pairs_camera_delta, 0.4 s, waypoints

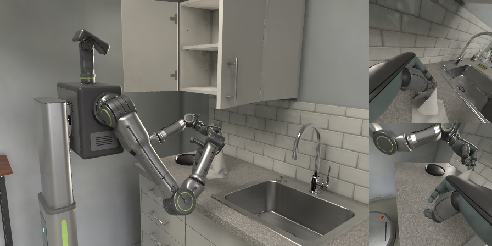R 49 235 1500, -37 89 28, 7 -27 96, 10, tips 18 36 148, 18 75 149, 8 52 89, -12 48 79, -25 46 71. L 209 123 1716, 32 76 -57, -93 13 -36, 0, tips 17 -48 150, 20 -62 150, 8 -54 75, -12 -51 67, -26 -49 60. Camera 1530, 0 -98 -20

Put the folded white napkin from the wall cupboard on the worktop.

R: position x=+0 y=+0 z=+0 thumb thumb_x=+0 thumb_y=+0 thumb_z=+0 index index_x=+0 index_y=+0 index_z=+0 middle middle_x=+0 middle_y=+0 middle_z=+0 ring ring_x=+0 ring_y=+0 ring_z=+0 little little_x=+0 little_y=+0 little_z=+0 | L: position x=+62 y=+78 z=+50 rotation rx=+4.5 ry=-8.0 rz=-0.6 thumb thumb_x=+3 thumb_y=-24 thumb_z=-8 index index_x=+4 index_y=+22 index_z=-8 middle middle_x=+0 middle_y=+1 middle_z=+1 ring ring_x=+0 ring_y=+0 ring_z=+0 little little_x=+1 little_y=+1 little_z=+0
